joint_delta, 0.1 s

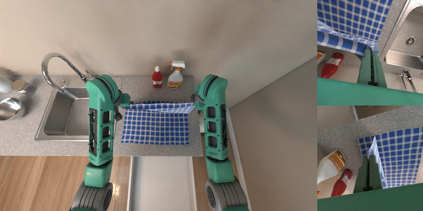R joints -4 -5 40 78 129 134 43, 503 -202 362, 13 -1 -99, -99 -2 -13, 2. L joints -7 -5 36 89 119 147 126, 478 185 396, 14 0 -99, 1 100 0, 2. Torso joints 606. Base. Head 0 69. Camera 256 0 973, 36 0 -93, 0 -100 0

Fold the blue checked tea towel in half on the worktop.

R499576490449508492512498 L512591485439519477497498 B500500500
